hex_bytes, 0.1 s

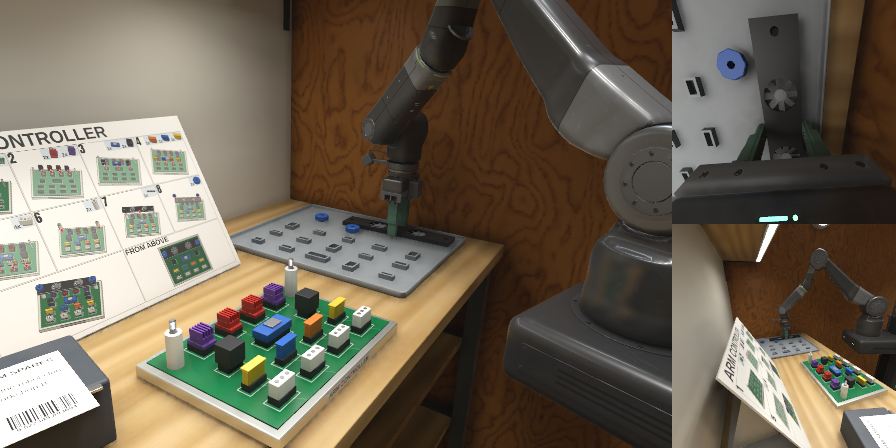R 154 355 1049, 0 100 0, 49 0 87, 50. Base. Camera 375, 1 32 95, 100 -4 0

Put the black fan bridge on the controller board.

8037DB753800800800A3F800800800
